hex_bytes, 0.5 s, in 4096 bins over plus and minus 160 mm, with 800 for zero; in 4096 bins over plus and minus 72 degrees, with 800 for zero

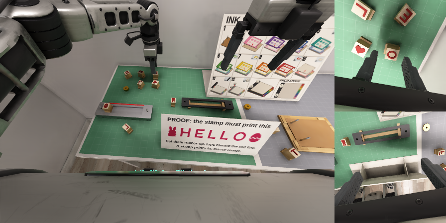R 202 174 241, 0 100 0, 100 0 0, 110. L -64 354 461, 0 100 -1, 3 1 100, 46. Base. Head 0 59. Camera 419, 0 86 52, 100 0 0

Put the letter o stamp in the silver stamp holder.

8008008008008008000007E482083980080080095A800800800800800
